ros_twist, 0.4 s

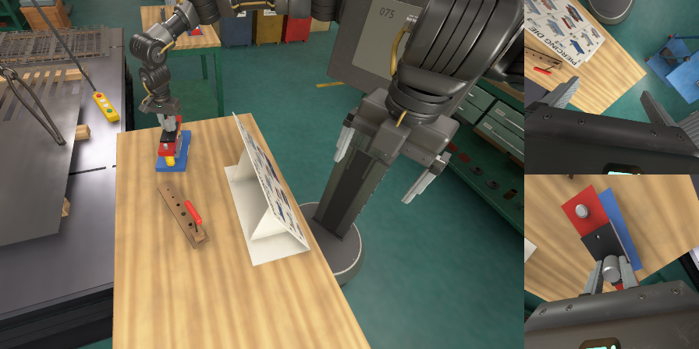R 475 -592 986, 0 0 -100, 53 -85 0, 28. L 511 131 1336, -1 0 -100, 0 100 0, 110. Base. Camera 844 169 1635, -52 -40 -76, -67 74 6

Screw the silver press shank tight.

right_twist: {linear: {x: -0.001, y: 0.001, z: 0.000}, angular: {x: 0.01, y: -0.01, z: -0.58}}
right_gripper: {position: 0.025}
left_twist: {linear: {x: 0.000, y: 0.000, z: 0.000}, angular: {x: 0.00, y: 0.00, z: 0.00}}
left_gripper: {position: 0.110}
cmd_vel: {linear: {x: 0.000, y: 0.000}, angular: {z: 0.000}}
